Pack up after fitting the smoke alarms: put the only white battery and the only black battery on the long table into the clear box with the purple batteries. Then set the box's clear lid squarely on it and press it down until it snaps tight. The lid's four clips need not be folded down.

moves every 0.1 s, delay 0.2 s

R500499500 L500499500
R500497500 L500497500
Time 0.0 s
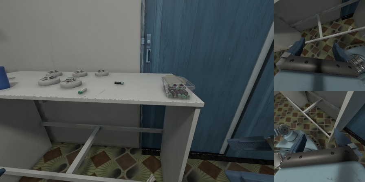C521 R556560297443563553565495576094e584561196 L409557293494567574584543468094e457559198

R500491500e500492500 L500491500e500492500
R499483501e500483500 L499483501e500483500
R499475501e500476500 L499476501e500476500
R500471500e500474502 L499471500e499474502
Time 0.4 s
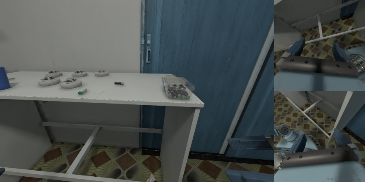C521 R556559297443563553565495576094e584561197 L410557293494567574584543468094e457559198

R500470500e500475502 L500471500e499475502
R500474500e500476501 L500474500e500476501
R499475501e500476500 L500476501e500476500
R500476501e500476500 L500476500e500476500
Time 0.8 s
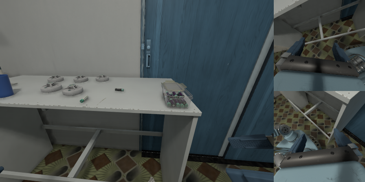C521 R556558297443563552565495576094e584560197 L409555293494567574584543468094e457558198

R499475501e500476500 L500475500e500476500
R500476500e500477500 L500476500e500477500
R499477500e500477499 L499477501e500477500
R500483500e500479497 L499483501e501479498
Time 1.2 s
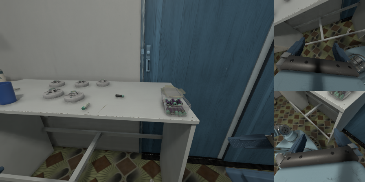C521 R556558297443563553565495576094e584560197 L410555293494567574584543468094e457558198

R500490500 Le501488498
R500497500 L500497500
hold
hold
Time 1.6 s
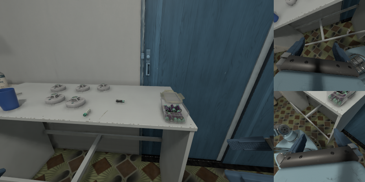C521 R556560297443563553565495576094e584561196 L409558293494567574584543468094e457559198

hold
L505497511499498498495
L512495524499496495486
L519493538498494492500
L523493546498493490490
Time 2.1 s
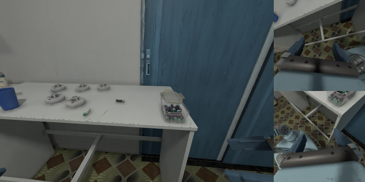C521 R556560297443563553565495576094e584561197 L411557295494568573585542469086e458557201

L525492551498493489500
L526492554498493488491
L527491554498492488500e498478538
L527491554497492489490
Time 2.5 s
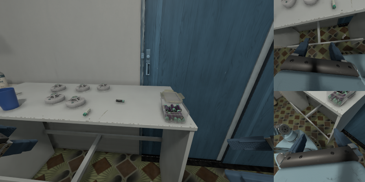C521 R556560297443563553565495576094e584561196 L420554313496571570593529476063e460548214

L528491553498492489500
L527491553498492488493
L525491550499493489500
L522492545499494490496
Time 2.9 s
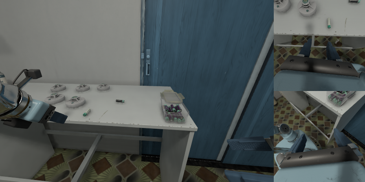C521 R556560297443563553565495576094e584561196 L430552333499574567598514486044e459541230

L517494534499495492500
L512495524500496495500e500496522
L506496512500498497500e503499512
hold
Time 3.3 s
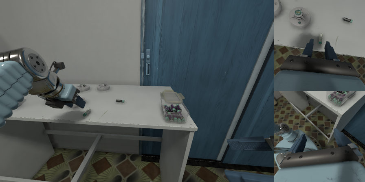C521 R556560297443563553565495576094e584561196 L438549349503576565600501494040e457538242

L500498500
hold
hold
hold
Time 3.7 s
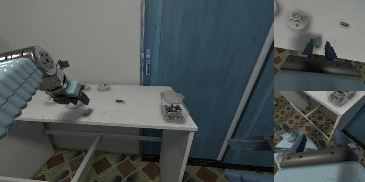C521 R556560297443563553565495576094e584561196 L439549351504576565600500495040e458537244

hold
L499498499
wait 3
L500508505500499500500e508500502
L500517510e514501505
L500523513500498500500
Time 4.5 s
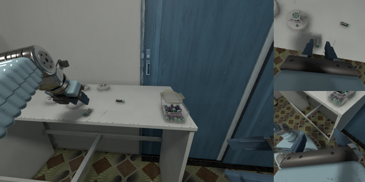C521 R556560297443563553565495576094e584561196 L439549352504576565600500495040e458537244

L499523512500498500503
L499520509500499500503
L499516507501500500491
L500513505501500500500
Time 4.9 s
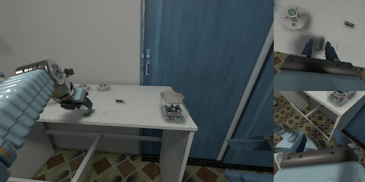C521 R556560297443563553565495576094e584561196 L439559357502576565600500497043e462538246

L500511504
L500506502
hold
hold
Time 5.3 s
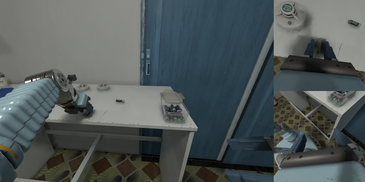C521 R556560297443563553565495576094e584561196 L439563358502575566600500497034e462538246

L499499499500500500466
hold
hold
hold
hold
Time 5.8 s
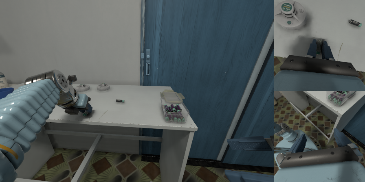C521 R556560297443563553565495576094e584561196 L439563358502575566600500497014e462538246

hold
L499487498
L502476496
L513469494500503500500
L527471494500507500500
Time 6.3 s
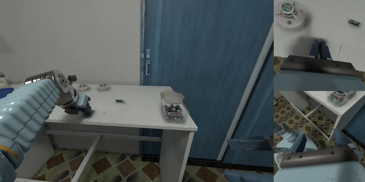C521 R556560297443563552565495576094e584561196 L439561358502575566600500497013e461538246

L542479494500512500500
L552488495501514499500
L558494496501516499500
L560494496501516499500
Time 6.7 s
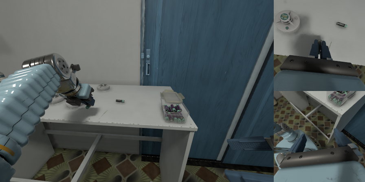C521 R556560297443563553565495576094e584561196 L451552356509575565599500487013e462538245

L560494496500517499500
L558494495500516499500
L558495495500516499500
L559495495501516499500
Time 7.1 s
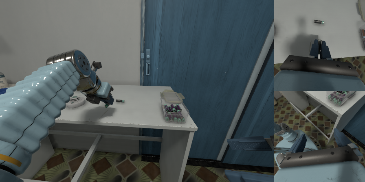C521 R556560297443563553565495576094e584561196 L474550355523575562594500466013e462538245

L559495496501516499500
L558494496501516499500
L558494495501516499500
L558494495501517499500
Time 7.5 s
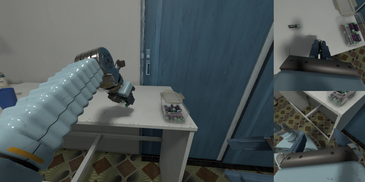C521 R556560297443563553565495576094e584561196 L497548353536575556585500447013e464538249

L559494494501517499500
L557494495501516499500
L553494495501515499500
L546495496501513499500
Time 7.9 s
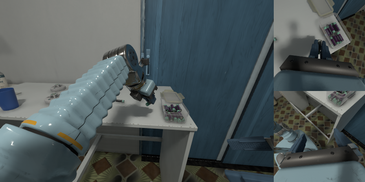C521 R556560297443563553565495576094e584561196 L520547351547574548571500430013e470539256

L534496497500510499500
L522497498500506499500
L511497499500504499500
L505498499
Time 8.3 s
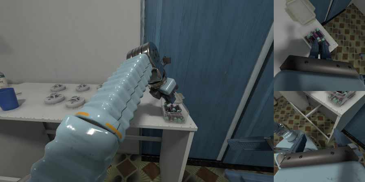C521 R556560297443563553565495576094e584561196 L537545350554574540559500420013e476541263

hold
hold
hold
hold
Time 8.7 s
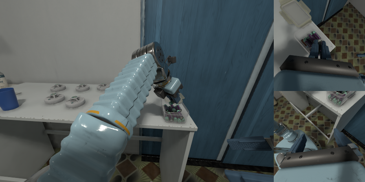C521 R556560297443563552565496576094e584561196 L539545349556573539557500418013e477541263

hold
L498498500
hold
hold
L499498499
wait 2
L499507500
L500516500
L500521500e494497490
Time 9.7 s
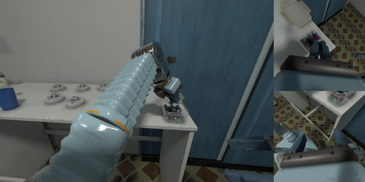C521 R556560297443563552565496576094e584561196 L539545350556573539557500418013e477541263

L500519500
L499517500
L500513499500499500515
L499507499500499500508
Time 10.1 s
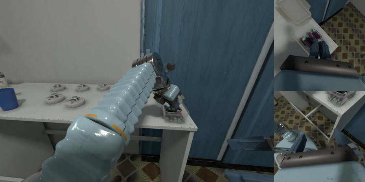C521 R556560297443563552565496576094e584561196 L540553350556573539557500418013e475540260

hold
hold
hold
hold
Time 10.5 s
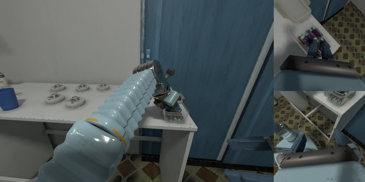C521 R556560297443563552565496576094e584561196 L540556350555573539558500419021e475540259

L499499500
L499492500
L498479499
L489470503501498500507
L474470510501493500500
L458476519501488499514
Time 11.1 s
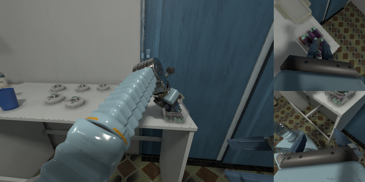C521 R556560297443563553565496576094e584561196 L539552350555573539558500419021e475540261

L448483524501484499500
L442492527501483499509e486496501
L441500527501482499500e486496499
L440506527500482500509e488497498
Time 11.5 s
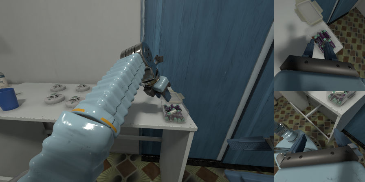C521 R556560297443563552565496576094e584561196 L523544357549572549571500429042e472539262

L441508526501482500500
L441508526501482500508
L442507526501483500500
L443506526501483500507
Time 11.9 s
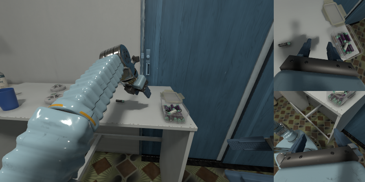C521 R556560297443563552565496576094e584561196 L501547368536572559585500448060e468538262

L446504524501484500500
L456502518501486500503
L468500513501490500500
L481499508501494500500
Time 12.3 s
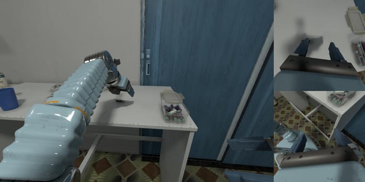C521 R556560297443563553565496576094e584561196 L479549378523571566595500468072e467539266

L490499504500497500500
L495499501
hold
hold
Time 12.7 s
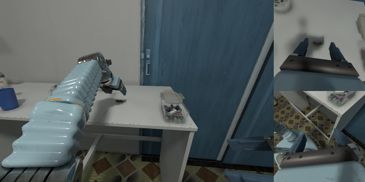C521 R556560297443563553565496576094e584561196 L472549381518571568597500475072e467539267

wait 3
L500498499
hold
hold
L500499499
hold
hold
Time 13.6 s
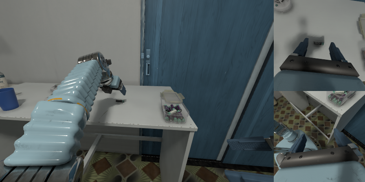C521 R556560297443563552565496576094e584561196 L472549381518571568597500475072e467539267

L501507504
L503516509499499500500
L504522512
L503522511499499500497
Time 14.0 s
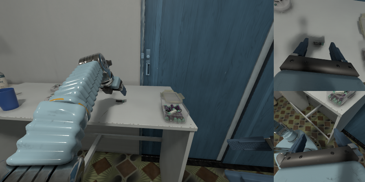C521 R556560297443563553565495576094e584561196 L473552382517571568597500475072e468539268

L503519509
L502515506500500500497e500501503
L501512505e499501501
R499498499 L500510503e500500501
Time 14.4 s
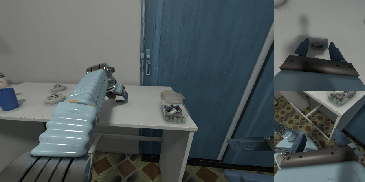C521 R556560297443563553565496576094e584561196 L475561386517572567597500476066e470540270

L500506502e501500501
Le501500500
hold
L499498499500499500460
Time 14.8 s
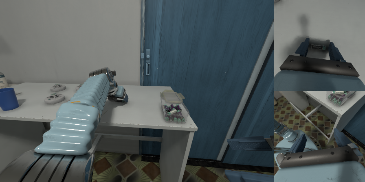C521 R556560297443563552565496576094e584561196 L475564388517572567597500476066e470540270

L499498499500499500460
L499498499500500500460
L499498499500500500460
L499498499500500500490
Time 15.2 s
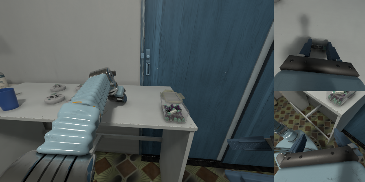C521 R556560297443563552565496576094e584561196 L475564388516572568597500477049e471540271

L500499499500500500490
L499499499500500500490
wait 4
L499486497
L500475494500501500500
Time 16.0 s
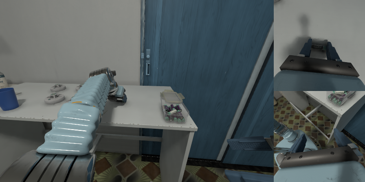C521 R556560297443563552565496576094e584561196 L475564388516572567597500477049e471540271

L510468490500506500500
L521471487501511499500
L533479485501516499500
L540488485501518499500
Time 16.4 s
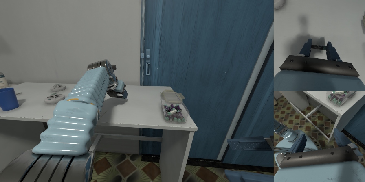C521 R556560297443563552565496576094e584561196 L479554384521572566595500470050e469540271

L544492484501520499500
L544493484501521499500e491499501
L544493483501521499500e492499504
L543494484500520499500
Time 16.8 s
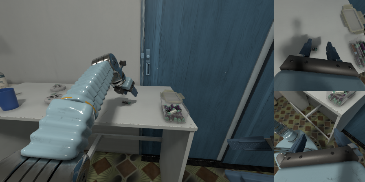C521 R556560297443563552565496576094e584561196 L495550379538571560585500447050e467539270

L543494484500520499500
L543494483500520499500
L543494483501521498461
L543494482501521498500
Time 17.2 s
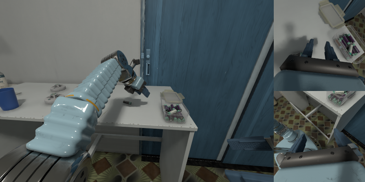C521 R556560297443563553565496576094e584561196 L512548373552571548568500426039e467540273

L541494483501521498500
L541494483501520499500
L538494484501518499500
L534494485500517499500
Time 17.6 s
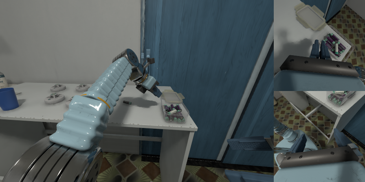C521 R556560297443563553565495576094e584561196 L529547366565569532545500411000e471542279

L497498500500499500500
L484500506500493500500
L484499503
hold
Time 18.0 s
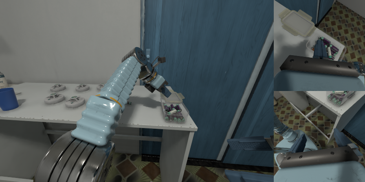C521 R556560297443563552565496576094e584561196 L532546365566569529540500408000e472543281

hold
L489499502500496500514
L478499504500491500519
L467500507500486500500
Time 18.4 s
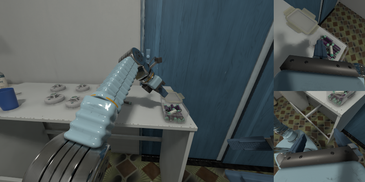C521 R556560297443563552565496576094e584561196 L532546365566569530541500409003e472543280

L460500508499484501515
L455501509499482501500
L453501510499481501512e486493483
L453501509500480501500e488494483
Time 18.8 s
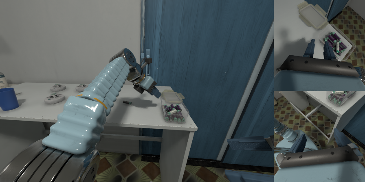C521 R556560297443563552565496576094e584561196 L518547369558570542559500419032e468540273

L452501510499480501513e492496486
L452501509499480501500e496498488
L453501509499480501510e498498490
L457501508500482502500
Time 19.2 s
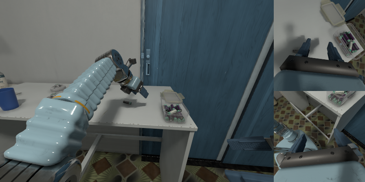C521 R556560297443563552565496576094e584561196 L500548373545571555578499437058e464538268

L462501507500484502504
L471500505500488501500
L480500503500492500500
L489499501500496500500
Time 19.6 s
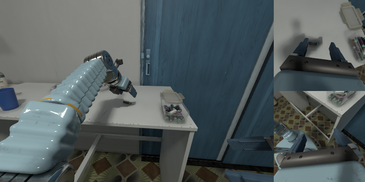C521 R556560297443563552565496576094e584561196 L485549376531572563590500455072e464538265

L495499500500498501500
L498498500
hold
hold
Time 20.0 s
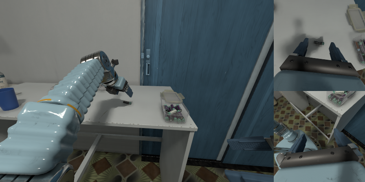C521 R556560297443563552565496576094e584561196 L482549376528572564591501459072e465538265

hold
L503508504500501499500
L505517508500502499500
L506523511500502500500
L506522510500502500497
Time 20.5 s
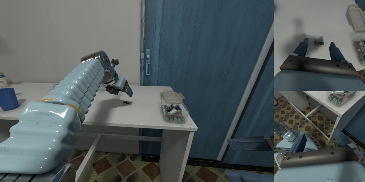C521 R556560297443563553565495576094e584561196 L483551377529572563591500458072e465538266

L506518508500502500507
L503515507
L502512505500501500497
L501510503
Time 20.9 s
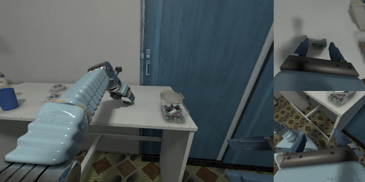C521 R556560297443563553565495576094e584561196 L485560381531572562590500456069e466539268

L500506501
hold
hold
L499499499500500500460
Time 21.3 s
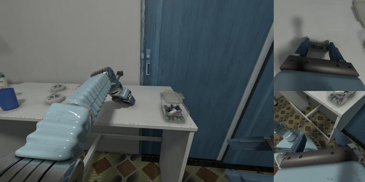C521 R556560297443563553565496576094e584561196 L486564383531572562589500455066e466539268

L499499499500500500460
L499498500500500500460
L500498500500500500490
L500499499500500500490
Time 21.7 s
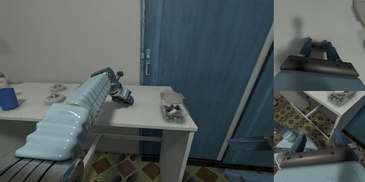C521 R556560297443563552565496576094e584561196 L486564383531572562589500455049e466539268

L499499499500500500490
hold
hold
hold
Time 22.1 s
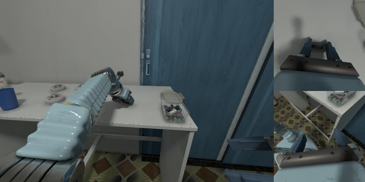C521 R556560297443563552565496576094e584561196 L486564383531572562589500455049e466539268

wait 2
L498486497
L500473494500501500500
L511467490501506499500
L525470487501512499500
